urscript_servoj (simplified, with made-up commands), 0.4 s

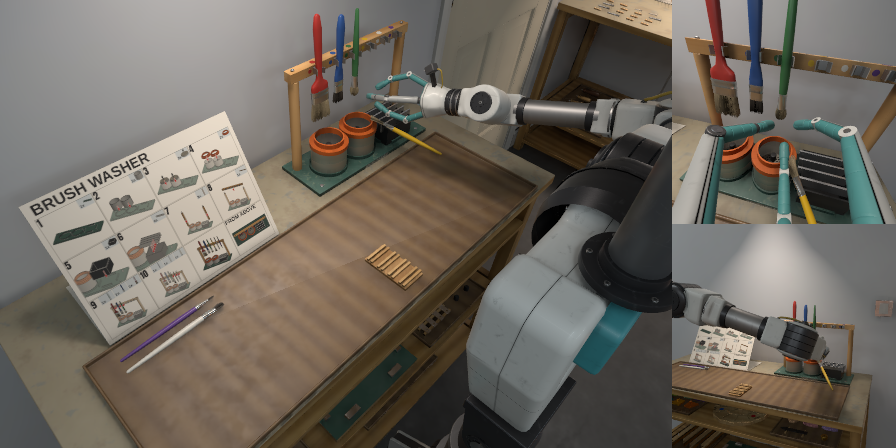R joints -2 76 -16 95 -74 0 -100, 668 -462 185, 95 14 -29, 2 -93 -38, 34, tips 0 -23 200, 20 12 200, -20 12 200. Torso joints 384. Base. Camera -30 386 851, 49 -50 -72, -70 -71 2
servoj([-0.0319, 1.3297, -0.2708, 1.6513, -1.2836, -0.0039, -1.7388])
rq_move(206)
set_thumb([0.000, -0.023, 0.200])
set_index([0.020, 0.012, 0.200])
set_middle([-0.020, 0.012, 0.200])
set_torso([0.384])
set_base([0.000, 0.000, 0.0000])

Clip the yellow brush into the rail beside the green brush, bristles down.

servoj([-0.1164, 1.2354, -0.0460, 1.5553, -1.0260, 0.3904, -1.8599])
set_torso([0.383])
set_base([0.000, 0.000, 0.0001])
